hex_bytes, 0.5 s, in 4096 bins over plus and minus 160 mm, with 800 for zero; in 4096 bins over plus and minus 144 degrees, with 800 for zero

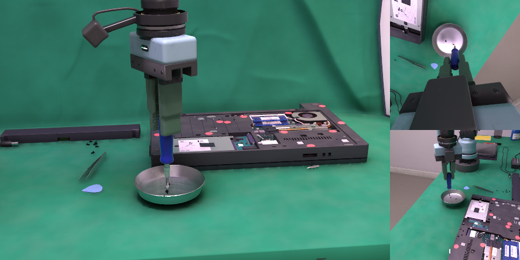R -45 215 620, 0 100 0, 56 0 -83, 19. Camera 337, -1 34 94, 100 2 0

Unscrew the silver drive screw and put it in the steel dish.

91664F67E7FC800A71E5C
